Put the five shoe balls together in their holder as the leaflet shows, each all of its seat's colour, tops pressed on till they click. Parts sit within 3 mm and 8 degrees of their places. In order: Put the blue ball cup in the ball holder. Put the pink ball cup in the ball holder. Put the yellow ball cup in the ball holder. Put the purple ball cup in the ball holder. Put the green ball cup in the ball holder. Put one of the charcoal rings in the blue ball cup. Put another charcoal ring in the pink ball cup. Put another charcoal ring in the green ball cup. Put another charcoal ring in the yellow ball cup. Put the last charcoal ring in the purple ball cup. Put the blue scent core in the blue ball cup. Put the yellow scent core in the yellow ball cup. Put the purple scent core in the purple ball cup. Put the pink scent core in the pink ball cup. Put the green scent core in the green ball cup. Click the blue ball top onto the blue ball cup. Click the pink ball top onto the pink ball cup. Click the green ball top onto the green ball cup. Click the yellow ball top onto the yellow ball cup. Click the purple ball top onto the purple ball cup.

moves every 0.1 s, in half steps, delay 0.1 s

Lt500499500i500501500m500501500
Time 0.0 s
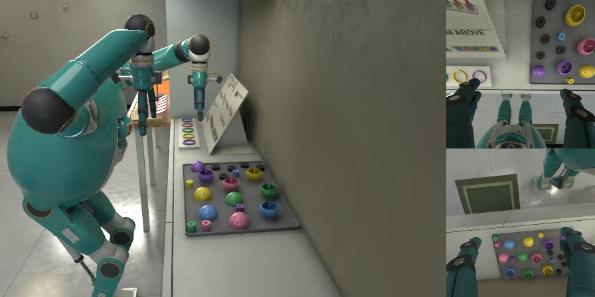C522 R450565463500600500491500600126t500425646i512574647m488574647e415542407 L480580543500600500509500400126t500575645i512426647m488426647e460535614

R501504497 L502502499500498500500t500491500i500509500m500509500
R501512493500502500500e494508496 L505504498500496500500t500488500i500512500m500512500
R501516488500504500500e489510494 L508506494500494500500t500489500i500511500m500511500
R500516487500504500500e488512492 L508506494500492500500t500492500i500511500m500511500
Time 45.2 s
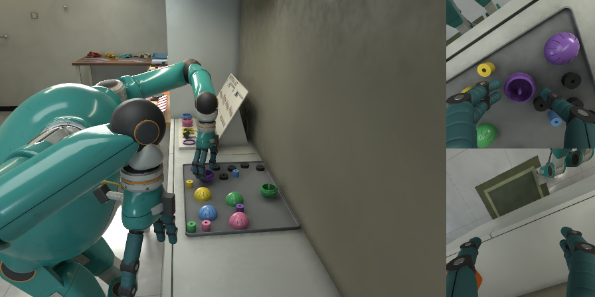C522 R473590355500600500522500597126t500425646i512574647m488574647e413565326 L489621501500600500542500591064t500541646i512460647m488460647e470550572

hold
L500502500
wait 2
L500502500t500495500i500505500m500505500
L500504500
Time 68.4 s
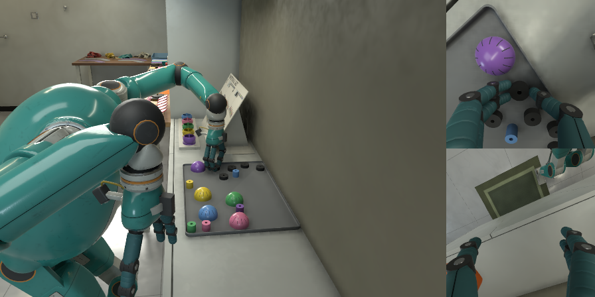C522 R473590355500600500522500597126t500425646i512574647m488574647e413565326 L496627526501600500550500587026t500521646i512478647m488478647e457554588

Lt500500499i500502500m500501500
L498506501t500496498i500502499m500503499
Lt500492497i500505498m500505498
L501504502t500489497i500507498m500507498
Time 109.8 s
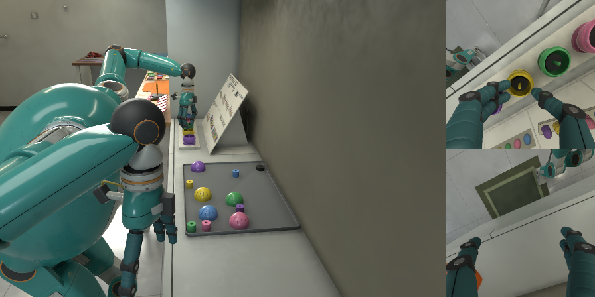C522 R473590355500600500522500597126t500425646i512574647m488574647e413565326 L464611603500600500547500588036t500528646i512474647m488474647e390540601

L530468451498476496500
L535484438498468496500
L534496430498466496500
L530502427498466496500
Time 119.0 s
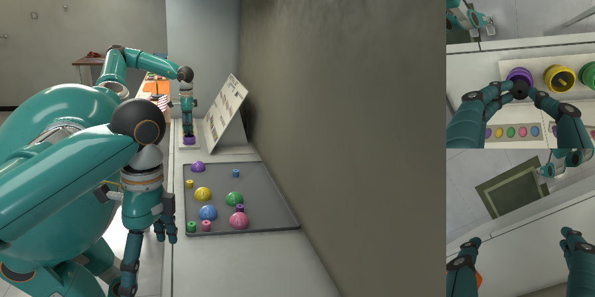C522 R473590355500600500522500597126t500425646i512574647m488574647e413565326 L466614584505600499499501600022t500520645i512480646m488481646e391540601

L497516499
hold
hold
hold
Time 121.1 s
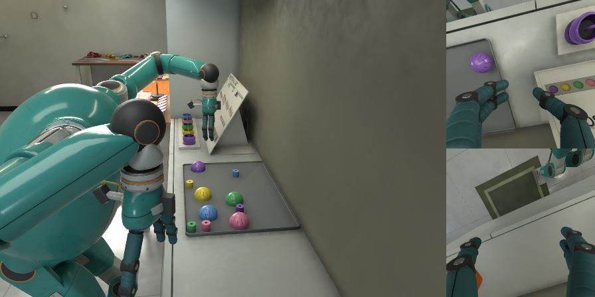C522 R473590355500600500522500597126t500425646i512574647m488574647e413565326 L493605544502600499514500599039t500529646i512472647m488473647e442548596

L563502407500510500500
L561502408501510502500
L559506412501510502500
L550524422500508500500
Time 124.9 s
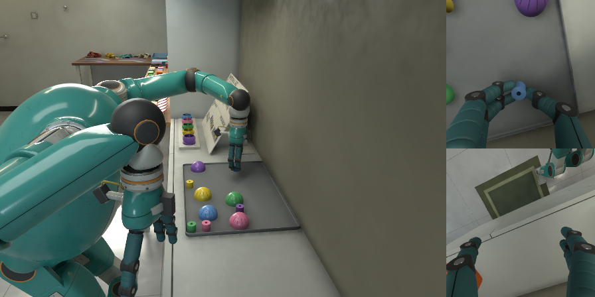C522 R473590355500600500522500597126t500425646i512574647m488574647e413565326 L515618512500600500526500597013t500515645i512484646m488486646e471556573

Lt500494498i500505499
hold
Lm500505499
L500496500i500506498
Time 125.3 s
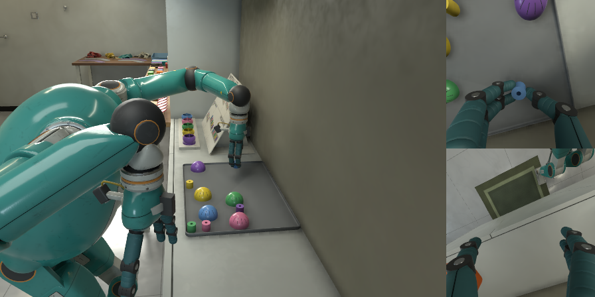C522 R473590355500600500522500597126t500425646i512574647m488574647e413565326 L515617512500600500526500597013t500515645i512484646m488486646e471556573

L498476505500502500500m500505498
L492456512500506500500
L468454532500518500500
L445462554500532500500
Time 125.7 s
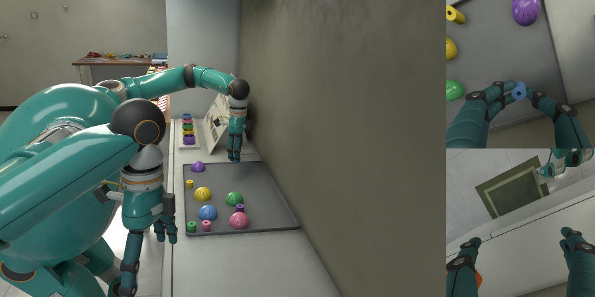C522 R473590355500600500522500597126t500425646i512574647m488574647e413565326 L512609516500600500532500595013t500515645i512485646m488486646e468552576

L432476568500540500500
L431490576499542503500t500492497i500506498m500505498e423486568
L432498582499544503500t500491497i500507498m500506498e413486564
L434500587501544502500
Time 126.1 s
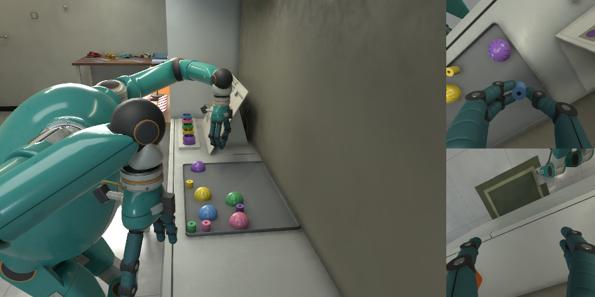C522 R473590355500600500522500597126t500425646i512574647m488574647e413565326 L497606532500600499560501580012t500515645i512485646m488486646e450549591

L442498590501544502500
L451496595500546500500t500492497
L457500599500546500500
L460502604501544502500
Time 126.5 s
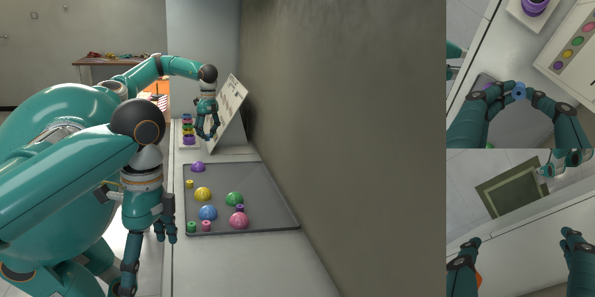C522 R473590355500600500522500597126t500425646i512574647m488574647e413565326 L485606553500600499584500555012t500515645i512485646m488486646e428547602

L464502604501544502500
L470502604501546502500
L470500604501546502500
L471498606500544500500
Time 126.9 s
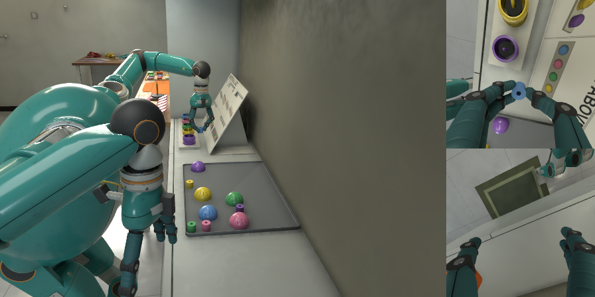C522 R473590355500600500522500597126t500425646i512574647m488574647e413565326 L478606577499600499597501523012t500515645i512485646m488486646e409543604

L475496604500544500500
L477496603500546500500
L478500607503546501500
L477502609503546501500e475502498
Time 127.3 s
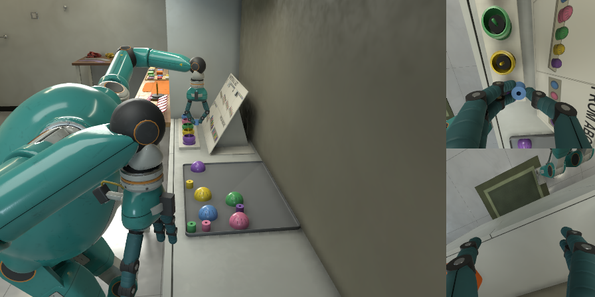C522 R473590355500600500522500597126t500425646i512574647m488574647e413565326 L472605600498600500599502490012t500515645i512485646m488486646e399541602

L478502607500546500500
L479500604500544500500
L475500604503544501500
L472500603502546499500
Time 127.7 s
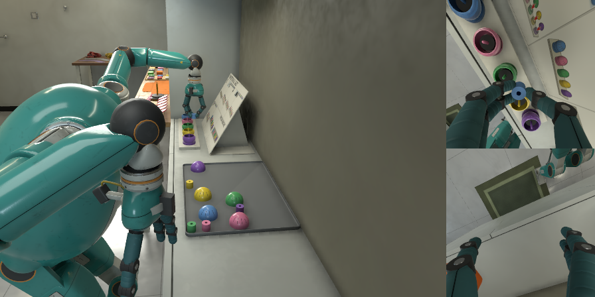C522 R473590355500600500522500597126t500425646i512574647m488574647e413565326 L467606624498600500590502457012t500515645i512485646m488486646e397541602

L467500605502546499500
L462500605503546501500
L459500598503544501500
L460504586502540499500
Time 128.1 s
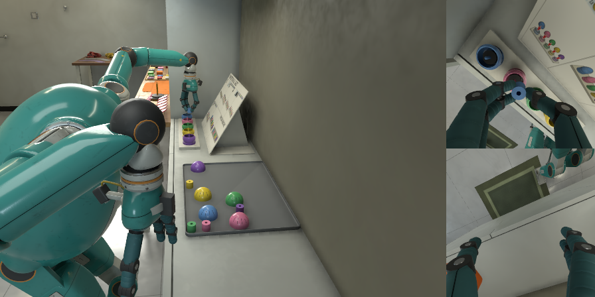C522 R473590355500600500522500597126t500425646i512574647m488574647e413565326 L459606647498600501571502429012t500515645i512485646m488486646e399542603

L471510566502532499500
L479516545503520501500i500508497
L488512523503510501500
hold
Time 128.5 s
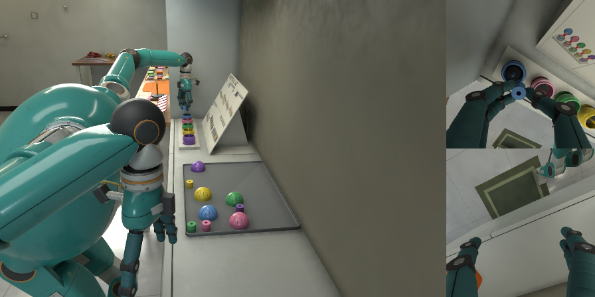C522 R473590355500600500522500597126t500425646i512574647m488574647e413565326 L454608658499600502558502419012t500515645i512485646m488486646e402544604

L500500500
L500500500500500500500
hold
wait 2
L503502507
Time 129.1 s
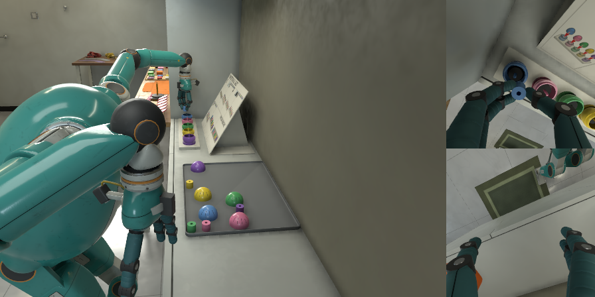C522 R473590355500600500522500597126t500425646i512574647m488574647e413565326 L454608658499600502558502418012t500515645i512485646m488486646e402544604

L506504517501500497500
L507510519
L505514515502500499500
L503514512502500499500
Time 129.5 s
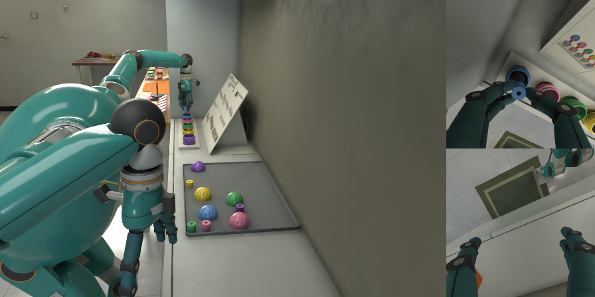C522 R473590355500600500522500597126t500425646i512574647m488574647e413565326 L455610661500600503558502418012t500515645i512485646m488486646e406546604

L502512505
L501512502
L500514500
L500514500
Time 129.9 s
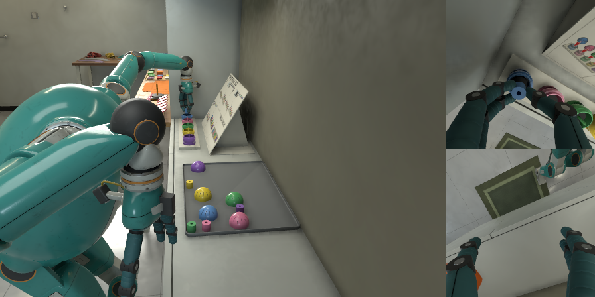C522 R473590355500600500522500597126t500425646i512574647m488574647e413565326 L455613662500600503558502418012t500515645i512485646m488486646e406546604

L500514500
L500512500
L500510500
L500506500
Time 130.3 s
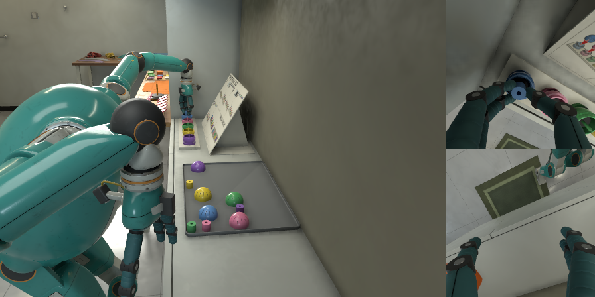C522 R473590355500600500522500597126t500425646i512574647m488574647e413565326 L455616662500600503558502418012t500515645i512485646m488486646e407547604

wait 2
Lt500494498i500506498m500504499
Lt500498499i500502499m500502499
L498498501t500501500i500499500m500499500
L498496501t500502500i500498500m500498500
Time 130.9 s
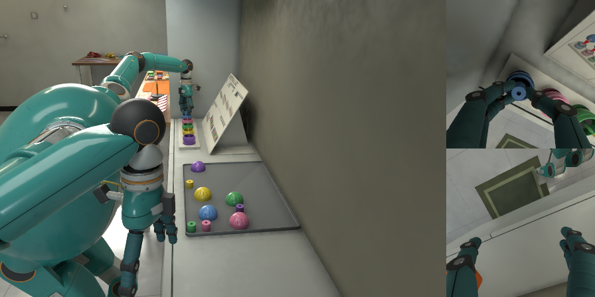C522 R473590355500600500522500597126t500425646i512574647m488574647e413565326 L455616662500600503558502418013t500515645i512484646m488486646e407547604

L499488498t500503500i500497500m500496500
L500476496t500504500i500496500m500495500
L501460484499502498500t500507500i500493500m500493500
L503452463499506498500i500495500
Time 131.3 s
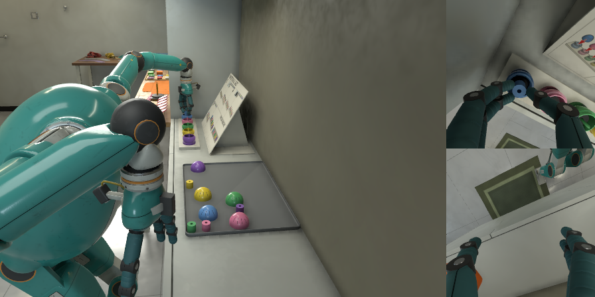C522 R473590355500600500522500597126t500425646i512574647m488574647e413565326 L455612661500600503558502418021t500519645i512481646m488481646e404545604

L505464434500508500500
L508480411498512501500t500502500e445482490
L511494400498514501500
L515504398498514501500
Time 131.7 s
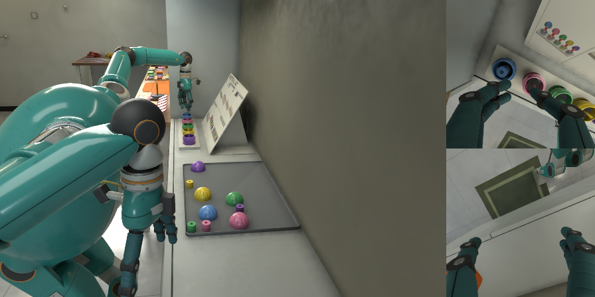C522 R473590355500600500522500597126t500425646i512574647m488574647e413565326 L457605646501600503551502414030t500524645i512477647m488477646e393541602

L513508395498512501500
L514504392498512501500
L513502395498514501500
L514502397497514499500e490502498
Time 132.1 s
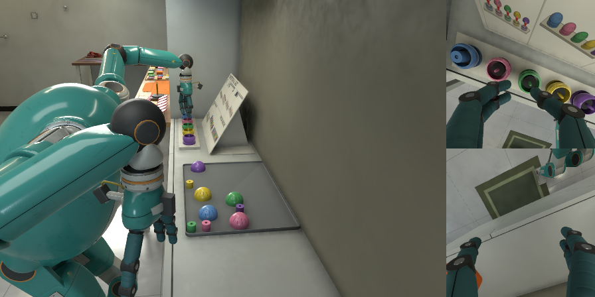C522 R473590355500600500522500597126t500425646i512574647m488574647e413565326 L460606622500600503542503409031t500524645i512477647m488477646e388538600

L514500397497514499500
L515496394498514501500
L514498397496512502500
L513500399496514502500
